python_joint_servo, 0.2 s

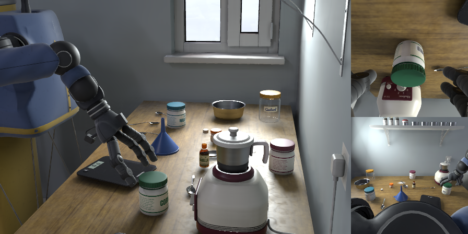R joints 110 81 -102 118 -66 -13 32, 744 -540 122, 56 3 -83, -4 100 0, 118, tips 0 -71 176, 15 69 178, -15 69 178. Torso joints 506. Base. Camera 1187 -1564 618, -30 91 -30, 95 31 -2
arm.servo_j([1.913, 1.412, -1.779, 2.052, -1.160, -0.225, 0.554])
arm.gripper.move(0.118)
arm.move_thumb(0.000, -0.071, 0.176)
arm.move_index(0.015, 0.069, 0.178)
arm.move_middle(-0.015, 0.069, 0.178)
torso.move(0.506)
base.move(0.000, 0.000, 0.000)

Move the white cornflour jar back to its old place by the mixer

arm.servo_j([1.957, 1.443, -1.721, 2.095, -1.246, -0.183, 0.584])
arm.move_index(0.015, 0.070, 0.178)
